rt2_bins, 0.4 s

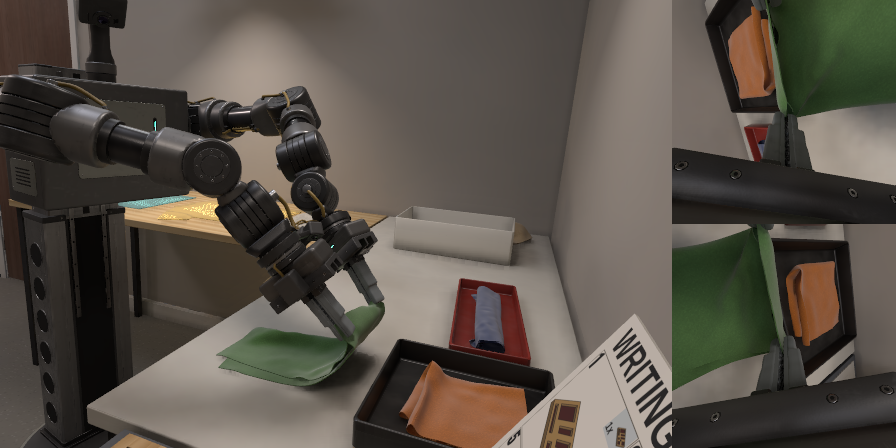R 804 -85 879, 61 28 -74, 73 16 67, 3. L 785 37 885, 68 -8 -73, -69 27 -68, 2. Base. Camera 1117 -581 1161, -55 81 -22, 82 57 5

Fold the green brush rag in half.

0 117 127 132 128 128 128 255 117 127 133 128 128 128 255 128 128 128
